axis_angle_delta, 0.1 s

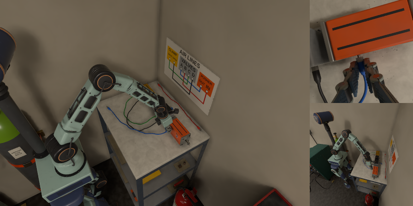R 603 -9 926, 26 0 -96, 1 -100 0, 13. Base. Camera 132 -599 1947, 37 59 -72, 86 -51 2

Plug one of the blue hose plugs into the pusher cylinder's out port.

position: 1.3 0.0 0.0; rotation: -0.04 -1.00 0.01 0.8; gripper: 0.0
base: 0.0 0.0 0.0
